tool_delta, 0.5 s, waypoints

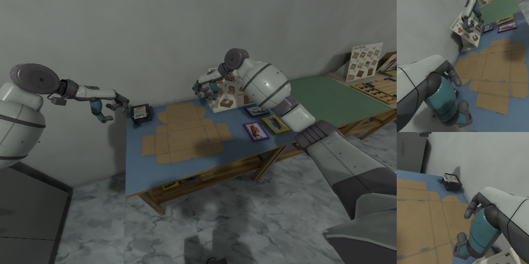R 35 430 639, -7 100 0, -90 -6 42, 24, tips 24 27 134, 25 88 135, 8 55 93. L -362 395 449, 6 100 3, -63 7 -78, 24, tips 24 -27 134, 25 -88 135, 8 -54 93. Base. Head -13 48. Camera 646, 0 75 66, 100 0 0

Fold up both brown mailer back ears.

R470479571498502460499t500502500i500501500m500500500 L489417594503502540499t500500500i500499499m500500500 B500500500 E500500
